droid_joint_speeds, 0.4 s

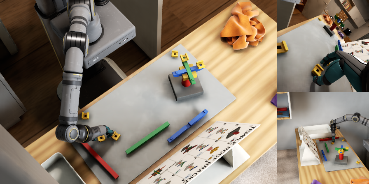R joints 33 61 -13 58 45 84 -129, 486 -238 873, 0 0 -100, 29 96 0, 42, tips 13 12 104, 18 66 105, 4 67 105. Torso joints 553. Camera 1000 -398 2268, -37 26 -89, 62 78 -3

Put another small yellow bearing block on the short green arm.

[0.00, 0.02, 0.01, 0.00, 0.00, -0.02, -0.01, 0.47, 0.000, 0.000, 0.000, 0.000, 0.000, 0.000, 0.000, 0.000, 0.000, 0.000]
